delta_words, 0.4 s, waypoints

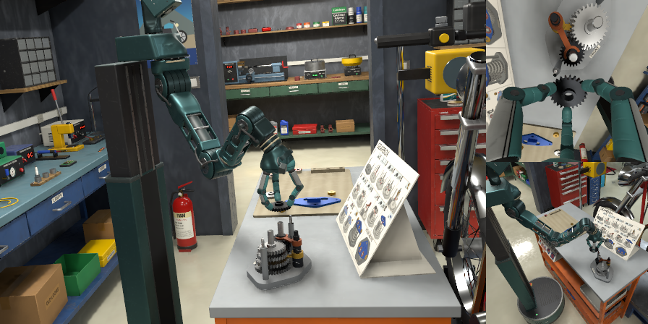R 64 468 1400, 0 100 1, -91 -1 41, 50, tips 0 -28 150, 31 18 152, -31 18 152. Base. Camera 633, -2 24 97, 100 9 0

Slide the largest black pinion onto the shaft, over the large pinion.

R left 4 down 3 near 15 tipnear 1 cw 3 close 15t500518493i471483486m528484486 B500500500
